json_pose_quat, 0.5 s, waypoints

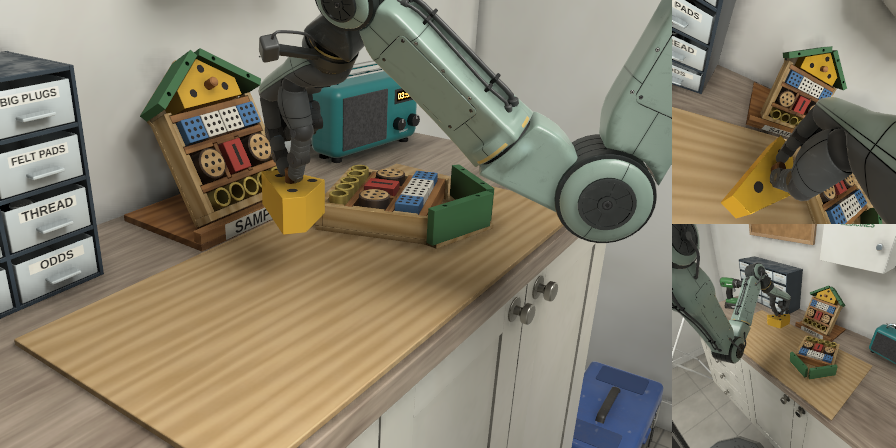R 562 180 170, 1 1 -100, 94 -33 1, 3, tips 19 40 148, 22 69 150, 8 54 76, -14 52 68. Base. Camera -59 805 469, 60 -69 -40, -76 -65 0
{"arm": {"position": [0.562, 0.180, 0.170], "rotation": [0.001, -0.815, -0.580, -0.006], "gripper": 0.003, "thumb": [0.019, 0.040, 0.148], "index": [0.022, 0.069, 0.150], "middle": [0.008, 0.054, 0.076], "ring": [-0.014, 0.052, 0.068]}, "base": [0.000, 0.000, 0.000]}

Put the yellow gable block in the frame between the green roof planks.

{"arm": {"position": [0.516, -0.009, 0.169], "rotation": [0.001, -0.914, -0.406, 0.000], "gripper": 0.000, "thumb": [0.022, 0.056, 0.144], "index": [0.024, 0.054, 0.145]}}
